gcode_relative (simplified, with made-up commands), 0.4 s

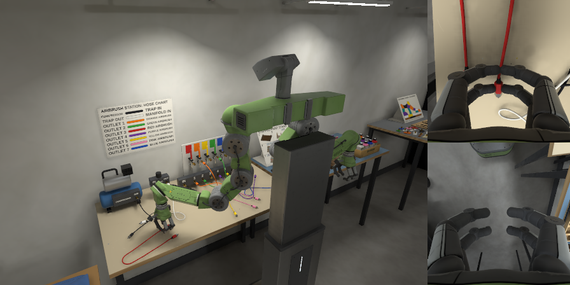R 16 -511 195, 0 0 -100, 100 -8 0, 25, tips 18 -21 131, 18 21 130, -18 21 131, -18 -21 131. L 328 493 24, 0 0 -100, 94 33 0, 0, tips 19 8 130, 18 -5 130, -18 -12 129, -18 12 129. Base. Camera -761 756 982, 81 -43 -39, -48 -88 -3

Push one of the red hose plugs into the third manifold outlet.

T1 G91 G1 X0.0 Y0.0 Z0.0 A0.0 B0.0 C0.0 S25.1
T2 G91 G1 X0.0 Y0.2 Z2.1 A0.1 B-0.1 C0.0 S0.0
T2 M100 (thumb) 0.2 -1.8 -1.4
